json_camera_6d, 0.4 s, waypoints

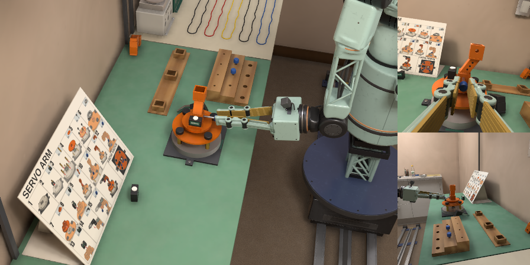R 79 -48 1773, -96 -3 26, 21 -68 70, 19. Base. Camera 1339, 4 -71 -71
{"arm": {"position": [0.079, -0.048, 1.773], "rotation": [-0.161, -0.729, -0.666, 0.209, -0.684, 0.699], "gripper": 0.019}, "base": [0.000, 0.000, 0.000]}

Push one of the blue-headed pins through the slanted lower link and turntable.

{"arm": {"position": [0.077, -0.049, 1.773], "rotation": [-0.159, -0.729, -0.666, 0.207, -0.684, 0.699], "gripper": 0.013}, "base": [0.000, 0.000, 0.000]}
